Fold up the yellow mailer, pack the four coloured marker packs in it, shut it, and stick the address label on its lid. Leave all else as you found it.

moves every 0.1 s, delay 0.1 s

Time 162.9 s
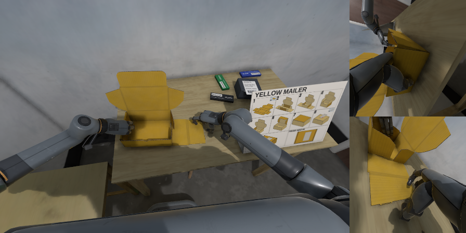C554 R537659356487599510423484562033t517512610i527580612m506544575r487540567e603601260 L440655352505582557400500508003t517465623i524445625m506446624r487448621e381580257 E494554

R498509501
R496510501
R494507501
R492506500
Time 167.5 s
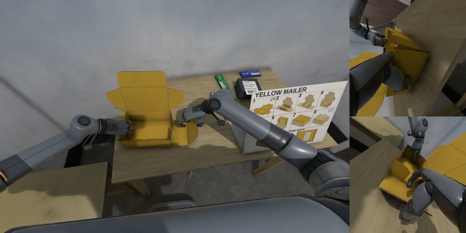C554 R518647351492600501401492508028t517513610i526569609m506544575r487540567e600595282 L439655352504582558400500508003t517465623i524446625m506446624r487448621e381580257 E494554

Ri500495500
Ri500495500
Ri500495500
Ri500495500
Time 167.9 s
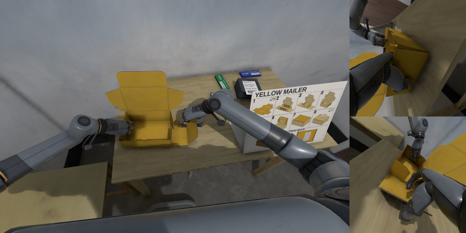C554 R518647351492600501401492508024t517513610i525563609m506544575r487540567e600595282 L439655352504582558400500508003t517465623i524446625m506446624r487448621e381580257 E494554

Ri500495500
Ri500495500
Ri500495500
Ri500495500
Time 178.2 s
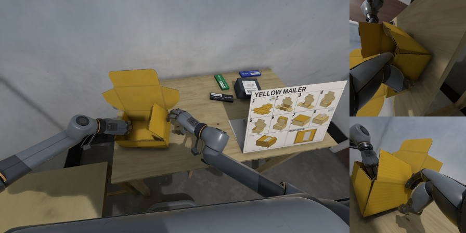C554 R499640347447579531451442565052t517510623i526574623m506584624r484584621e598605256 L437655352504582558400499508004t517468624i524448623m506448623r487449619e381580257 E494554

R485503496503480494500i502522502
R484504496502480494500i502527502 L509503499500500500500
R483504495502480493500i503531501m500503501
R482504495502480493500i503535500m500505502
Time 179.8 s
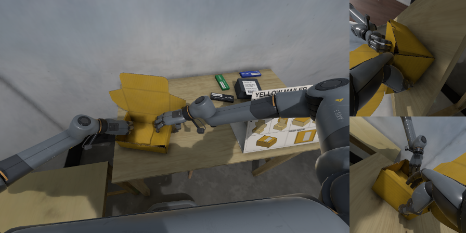C554 R492647345474596502404474501062t517510623i527588624m506589625r484584621e593560313 L439655352505582558400499509004t515469624i524450623m506448623r487447621e381580258 E494554

Rm500490499
Ri500495500m500499500
Rm500503500
R499500499i500499500
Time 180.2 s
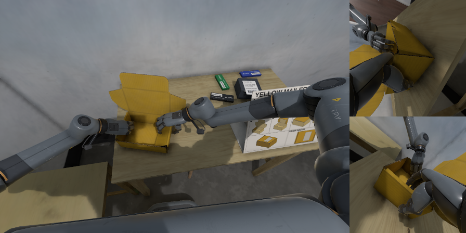C554 R492649344476597502403476502053t517510623i527580625m506580624r484584621e592560313 L440655352505582558400499509003t515468624i524450623m506448623r487447621e381580257 E494554

R499500499500501500500
R499498497500505505500i500501500m500501500
R499496496500509509500i500501500
R497496495501510508500i500502500
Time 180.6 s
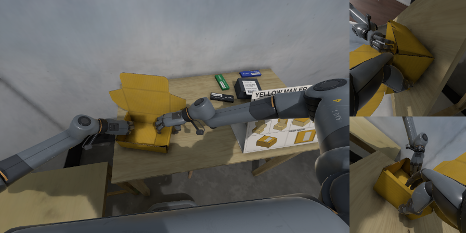C554 R492648344473596502404473505055t517510623i527580625m506583624r484584621e594562311 L440655352505582558400500509003t515468624i524449623m506448623r487447621e381580257 E494554

R494497496501508505500
R495499499500504503500i500501500
Ri500501500
Ri500501500
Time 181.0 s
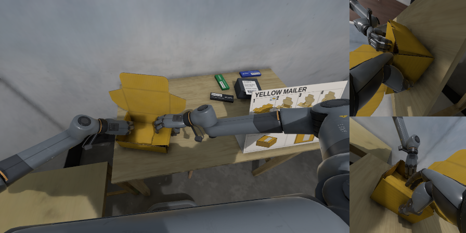C554 R490647342465594506408465515058t516509623i527582625m506583624r484584621e599570305 L440655352505582558400500509003t515468624i524449623m506448623r487447621e381580257 E494554

hold
R499501500501501499500m500497500r500497500
R498503501505501494500m500495500r500495500
R498504502509501489500
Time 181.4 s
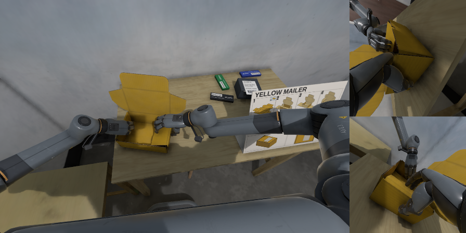C554 R489647342467594508407466515057t516509623i527583625m506582624r484582621e598568306 L440655352505582558400499509003t515468624i524449623m506448623r487447621e381580257 E494554

R499504503511501488500t501509500i500496500m500499500r500496500
R500505503512501489500t500509500m500502500
R501506502513501491500t500509500i500496500m500501500r500497500
R502506502513502491500t499508500i500495500m500498500r500497500
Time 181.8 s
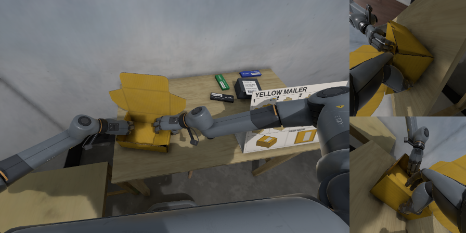C554 R490649344483596524403480512051t517513623i527581625m506581624r485578621e595563310 L440655352505582558400499509003t515468624i524449623m506448623r487447621e381580257 E494554

R503505502513502492500t500507499i500494499m500496499
R503503503513502493500t500508499i500493499m500496499r500497500 Lt508462482
R503504501512502493500t500509499i500493499m500496500r500497500
R503504501513502493500t500509499i500493499m500496500r500497500
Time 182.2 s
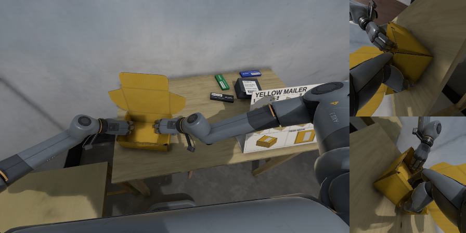C554 R492650345494591541401488512042t517519623i526577624m506577624r485575621e593562312 L440655352505582558400500509003t515468624i524449623m506448623r487447621e381580257 E494554

R502505500513502493500t500509499i500493499m500496500r500497500
R502504499513503493500t501509498i500492499m500495499r500497500e491505504
R502504499513503493500t501510498i499492499m500495499r500496500e490506504
R502504500512503494500t501510498i500492499m500496500e490508503
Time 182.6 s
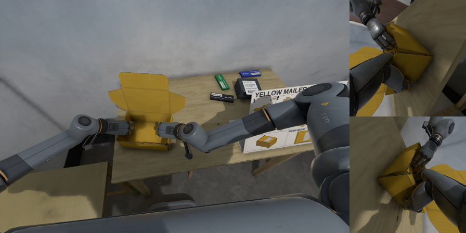C554 R493651345506580559401497515028t517527622i526571624m506571623r485570621e589565313 L440655352505582558400499509003t515468624i524449623m506448623r487447620e381580257 E494554

R503503500507502497500t501510498i500492499m500496500r500497500
R503502500503501499500t501510498i500493499m500496500r500497500
Rt501510498i500492499m500496500r500496500
Rt501510498i500492499m500496500r500496500
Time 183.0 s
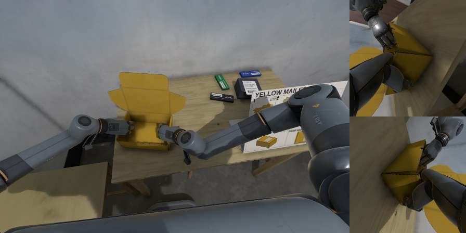C554 R495652345511574566401499517015t516534621i525565623m506566623r486566621e588567313 L440655352505582558400499509003t515468624i524449623m506448623r487447620e381580257 E494554

Rt501511497i499492498m500496499r500496500
Rt501512497i500492498m500495499r500497500
Rt502513496i500492498m500495499r500497500
Rt502514495i500493498r500497500
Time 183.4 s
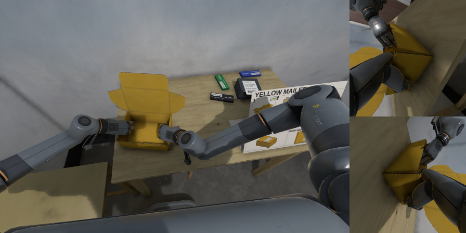C554 R495652346511574566401500517007t516537621i525560623m506562623r486562621e588567313 L440655352504582558400499509003t515468624i524449623m506448623r487447620e381580257 E494554

Rt502516494i499492497m500496499r500497500
R498500501500498500500t503517494i499491497m500495499r500495498
R498500502500495500500t503518493r500495498
R498500502499495500500t503520492i499490497m500495498
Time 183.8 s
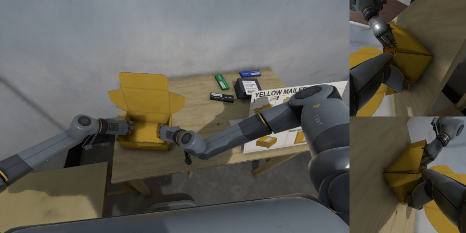C554 R495652346509574567401500514004t515537621i524558623m506559623r486559621e589566313 L439655352504582558400499509003t515468624i524449623m506448623r487447620e381580257 E494554

R498500501499497500500t504522491i499489496m500494498
R499500501t504523491i499488496m500494498
R500500501t504525490m500494498
R500501501t504525489i499487495m500493497
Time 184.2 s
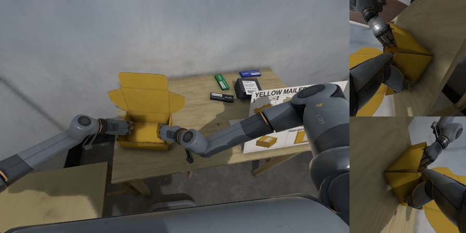C554 R495652346508574567401500511004t516538622i524558624m506559623r486559621e589565313 L439655352504582558400499509003t515468624i524449623m506448623r487447620e381580257 E494554

R500501501t504526488i499486494r500496499
Rm500492496
Rt505527487i499485493m500491496
hold
R500502501t504524489i499488495m500492496
R501503500t503520492i500491497m500494497
R501505500t503516494i500493498r500497499 Li498520489m500508495r500506497
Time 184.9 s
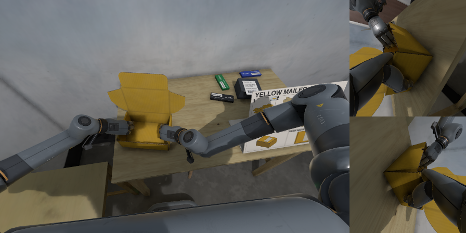C554 R495652346507574567401500511004t515538622i524558623m506558623r486559621e589566313 L440655352504582558400499509003t515468624i524449623m506448623r487447620e381580257 E494554

R501509500t503514495m500495497
R501512500t503512496i500494498m500495498
R501514501499500500500t503511496m500496498
R502514501t504510497i500495498m500496499r500498499
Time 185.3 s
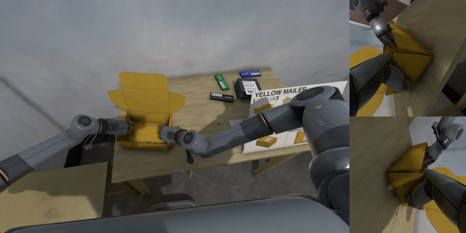C554 R495654346507574567401499511005t514537622i524557624m506558623r486558621e589568313 L440655352504582558400499509003t515468624i524449623m506448622r487448620e381581258 E494554

R502513500t504512496m500499500r500498499
R502514501
R502513501t504512497
R503513501t505511497r500499500
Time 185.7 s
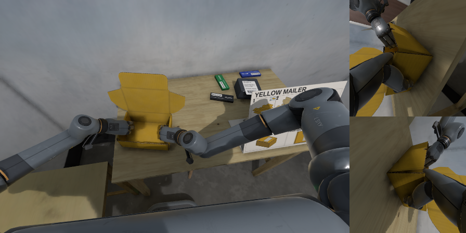C554 R495655346507575566401499512005t513536622i524557623m506558623r486558620e589568313 L439655353504582558400499508003t515468624i524449623m506448622r487448620e381581258 E494554

hold
Ri500497499
hold
Rm500499500
R503510501
R503505501e499501500
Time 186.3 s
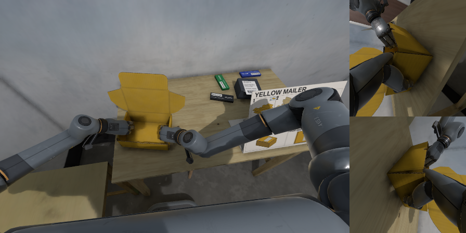C554 R495655346507576565401499512006t514535622i524557623m506558623r486558621e589568313 L440655353504582558400499509003t515468624i524449623m506448622r487448620e381581258 E494554

R508503503503499499500i500496499m500498500 L505502500500499500500
R516503506503497499500r500498499 L513502499500497500500
R523504509502495500500t503511496i500495498m500497499 L519502498500496500500
R526504510502495501500i500494498 L522502498499496500500
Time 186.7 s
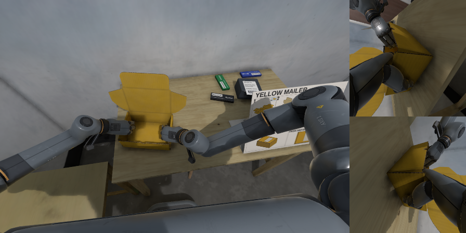C554 R499655347506575566400500509005t515536622i524558624m506558624r486558621e594565311 L443655352503581558400499506003t515468624i524449623m506448622r487448620e382580259 E494554

R526504510501495500500 L522502499499496500500
R524504509501495500500t502511497 L521501499500496500500
R523504510502495500500e517498487 L520501499500495499500
R523504509502495500500 L519502499500495499500
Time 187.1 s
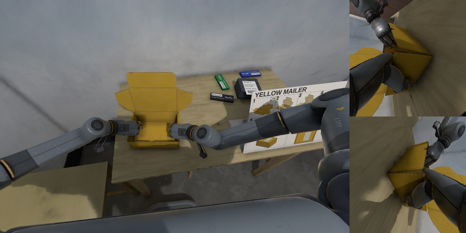C554 R508655350501575566400499502005t515536622i524557624m506558624r486558621e601563306 L452655351499582558400499499003t516468624i524449623m506448622r487448620e382578264 E494554

R523504509501495500500 L520502499500496500500
R523504509501495500500 L522502499500496500500
R521503509502495500500 L521502499499496500500t506463483m500508496r500505498
R518504507502496500500 L517502499499497500500
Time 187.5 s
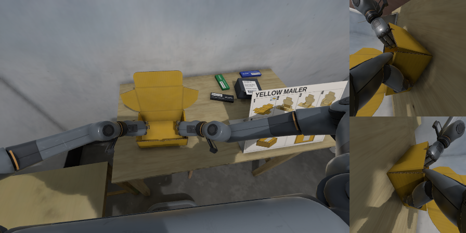C554 R515654353497575566400499496005t515536623i524558624m506558624r486558621e606563301 L459655351495581558400499493003t516468624i524449623m506448622r487448620e383574271 E494554

R512504505501496501500 L515502498499497500500e505503506
R513504505501497500500 L512501498500497500500
R512504503t502513496m500497499r500499500 L509501499
R506504501t502512496m500496499
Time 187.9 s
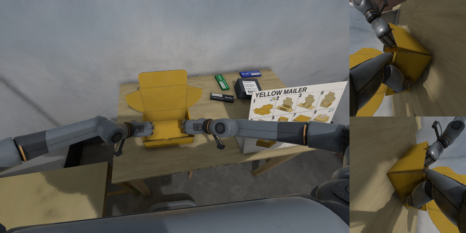C554 R522655356493575566400499491005t515537623i524558624m506559624r486559621e612574287 L466656350492581558401500488003t515468624i524449623m506448623r487448620e385574275 E494554

R502504501
Rr500497499
Rt501508498i500495499m500497499r500498499 Lt504473490i499515493m500506497r500504498
R501503501t500502500i500499500m500499500r500499500 Lt501492498i500505498m500502499r500501499
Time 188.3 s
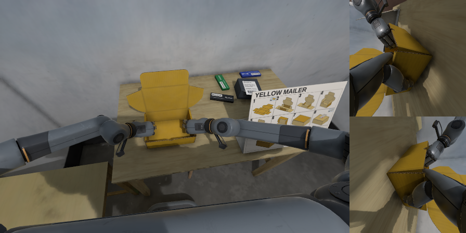C554 R522655356493575566400499491005t515537623i525558624m506559624r486559621e612574287 L467656350493581557401499488004t515468624i524448624m506448623r487448620e385575275 E494554

R501502501t500499500i500501500m500501500r500501500 Lt500501500i500499500m500499500r500499500
Rt500499500i500501500m500501500r500502500 Lt500501500i500499500m500499500r500499500
Rt500498500i500502500m500502500r500502500 Lt500502500i500499500m500498500r500498500
Rt500497500i500502500m500502500r500503500 Lt500502500i500498500m500498500r500498500
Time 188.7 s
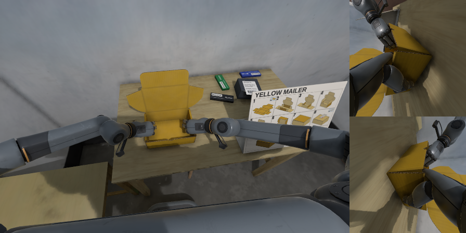C554 R523655356494575566400500491008t515535623i525560624m506560625r486561621e612573287 L466656350493582557401499488008t515470624i524446624m506446623r487446621e385574275 E494554

Rt501493500i501507500m500507500r499507500 Lt500505500i501493500m500493500r500495500
Rt501487500i501514500m500511500r499510500 L499501501t501508500i501485500m500485501r499490500
Rt501486500i501515500m500513500r499510500 Lt501511500i502479500m500483501r499486500
Rt501490500i501509500r499508500 Li501485500m500486501r499484500
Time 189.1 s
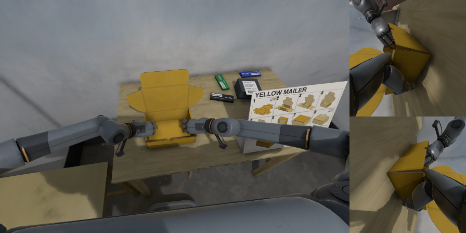C554 R523655356494575566400500491033t516523623i526573624m506572625r485571621e612573287 L466656350492582557401499488030t516478624i526431624m506431624r486435620e385574274 E494554

Ri500503500 Li501493500
Rt501498500m500501500
hold
R499500500t500497500i500502500m500502500r500503500 L501498500m500499500r500498500
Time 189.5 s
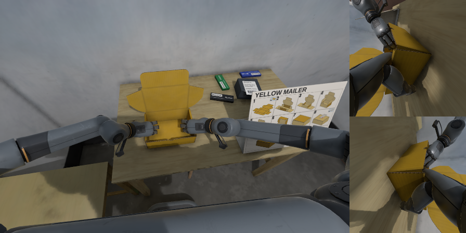C554 R523655356494575566400500491041t517519623i526576624m506576625r485576621e612573287 L466656350492582557401499488042t516483624i526424624m506424624r485425621e385574274 E494554

R498487499t500492500i501507500m500508500r499508500 L502483500t501506499i501494500m500494500r499493500
R497472499t500492500e504466515 L502467501t501507499i501493500m500492500r499492500
R497462499e507468506 L502457500500500498500t500506500m500494500
R499459498500501501500e509478495 L501452497500500495500e488474495
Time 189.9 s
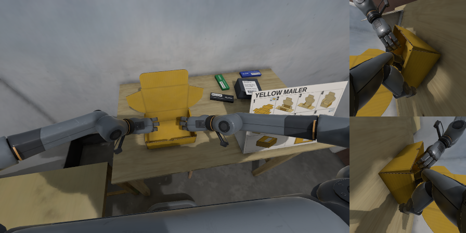C554 R522647355493574567400499490055t517512623i527582624m506583625r484583621e613565290 L466646349492582557401500488054t517488623i527418624m506418624r484418621e383572273 E494554

R500458501500504503500e510484490 L502449495500499491500e487473491
R500460505500507507500 L503449495501497486500e488477485
R502464509500510510500 L502449496502495483500e488479480
R504465511501512511500 L498448497503494482500
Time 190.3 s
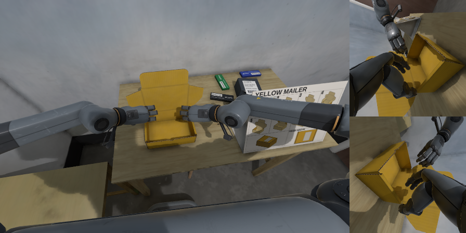C554 R523627357493573568401490500057t517510623i527583624m506584625r484583621e618558285 L467621347506581558403519484057t516490624i527417624m506417624r484416620e376558266 E494554

R506466510501512510500 L493447498504492482500
R508467508501512510500 L488448500504490483500
R511467508500512510500 L484450505504489485500
R513467508500513510500e505516476 L481454513503489486500
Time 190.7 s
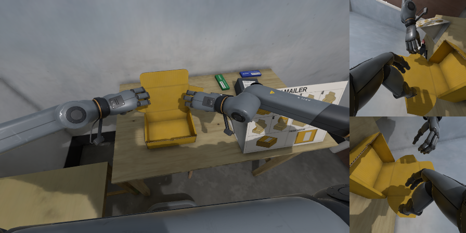C554 R526612361494572569405475518057t517510623i527583624m506584625r484583621e621560276 L463598348517575564414543473057t516490624i527417624m506417624r484416620e372555253 E494554

R514467510500513510500e501527475 L478456520503487487500
R515469512499513509500e497533478 L474458521502486488500
R515469515499513509500e492536484 L470459520502485488500
R515471516498513509500e487538490 L467464518501484489500
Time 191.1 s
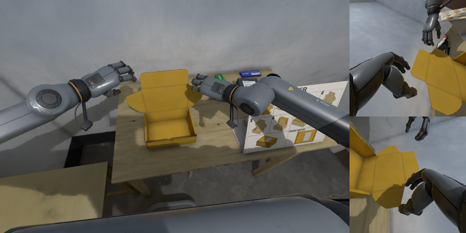C554 R533599366497572569415462536057t517510623i527583624m506584625r484583621e620573267 L453580356518570569430558459057t516490624i527417624m506417624r484416620e371551247 E494554

R516473516498514508500e483539494 L464467517500483490500
R517474515497514508500e479537499 L462469516498483492500
R517475514496513508500e477535503 L461473514497483493500
R517476512495513507500e475532507 L461477512496483493500
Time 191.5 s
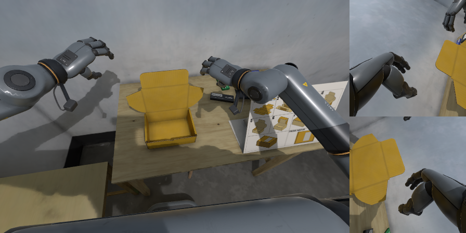C554 R540587372501576565429454554057t517510623i527583624m506584625r484583621e612588266 L437566363509571570451564442057t516490624i527417624m506417624r484416620e372534243 E494554

R517478509494513507500e475527510 L461483510494483494500
R518480505493513507500e478520511 L461489510493483495500
R517483504492512506500e481514514 L462495510492484495500
R515485505491511506500e482509519 L463500509490485496500
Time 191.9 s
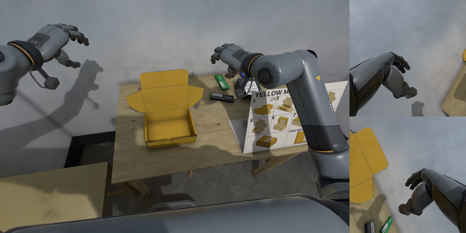C554 R549579374504582556446454571057t517510623i527583624m506584625r484583621e603598271 L420561368500577563473561425057t516490624i527417624m506417624r484416620e375524240 E494554

R512488506490510506500e481506523 L466503506488486497500
R509491505488509505500e481504525 L470507502486487497500
R506493502487508504500e484500525 L475510498485488497500
R503495499487507504500e485498523 L479512494485489497500
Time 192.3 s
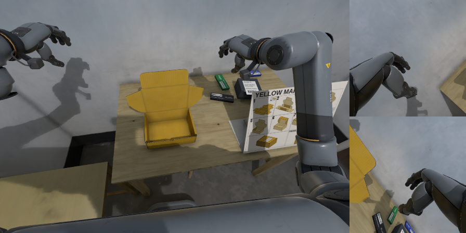C554 R553576375503591541460464584057t517510623i527583624m506584625r484583621e595599281 L406563368494589546492545411057t516490624i527417624m506416624r484416620e375523241 E494554

R501496496486505504500e480500523 L483514490484491496500
R498498492485503504500e475502523 L487515486483493496500
R495499489485502503500e474501521 L491514483482494496500
R492500485484501502500e475500519 L495513480482496496500
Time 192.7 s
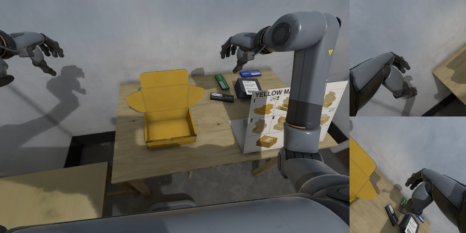C554 R552575371499598520467481592057t517510623i527583624m506584625r484583621e585600290 L400570362496598522505522403057t516490624i527417624m506416624r484416620e375523241 E494554

R493500486487500502500e480499515 L499510482486498496500
Re490499508 L500505490492499498500
R499499498498500500500
hold
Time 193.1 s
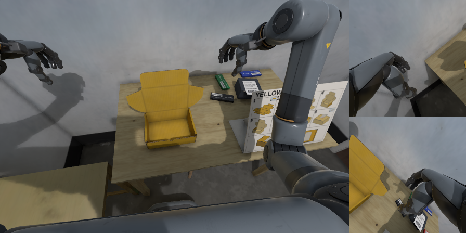C554 R550575367497600508467491594057t517510623i527583624m506584625r484583621e580599294 L399572357499600508508508401057t516490624i527417624m506416624r484416620e375523242 E494554

hold
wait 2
R501500499
R501500499
hold
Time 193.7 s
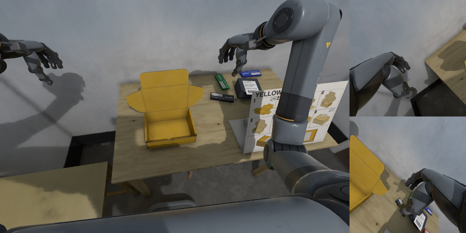C554 R550575367497600508467492594057t517510623i527583624m506584625r484583621e580599294 L399572357499600508508508401057t516490624i527417624m506416624r484416620e375523242 E494554

hold
E507499
E528495
E559490
E593484
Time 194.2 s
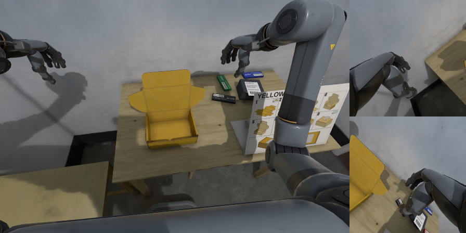C553 R558575364498600508473492596057t517510623i527583624m506584625r484583621e584599289 L407573362499600508502508400057t516490624i527417624m506416624r484416620e375523249 E498554

E618479
E628477
E622478
E601482
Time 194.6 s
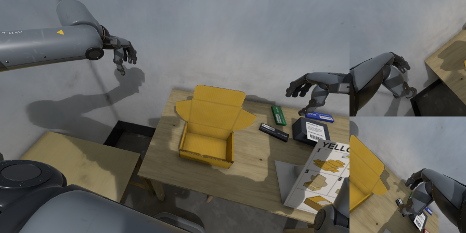C548 R610576320502600508521492597057t517510623i527583624m506584625r484583621e597601242 L476574390503600508455508411057t516490624i527417624m506416624r484416620e395524305 E526549

E567488
hold
hold
hold
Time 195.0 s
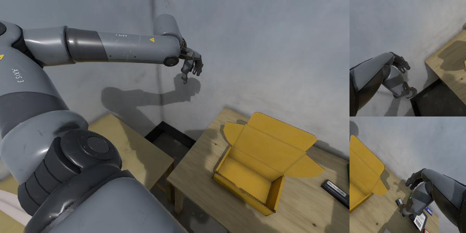C545 R629577284504600507548492587057t517510623i527583624m506584625r484583621e595601213 L521574390505600506431508428057t516490624i527417624m506416624r484416620e419525331 E542546

hold
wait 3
B500500498
B500500493
B500500485
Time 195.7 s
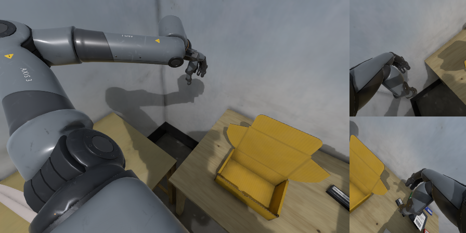C545 R629577283504600507549492587057t517510623i527583624m506584625r484583621e595601212 L522574389505600506430508429057t516490624i527417624m506416624r484416620e420525332 E543546

B499500478
R501500499 L502499499 B499500471
B500500466
B500500460
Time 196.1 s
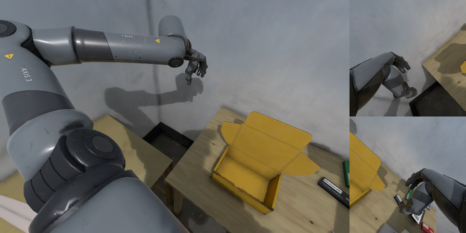C545 R629577283504600507549492587057t517510623i527583624m506584625r484583621e595601211 L522574389505600506430508429057t516490624i527417624m506416624r484416620e421525333 E543546

R500500499 B499500454
R500500499 L501500500 B499500449
B499500444
B499500439
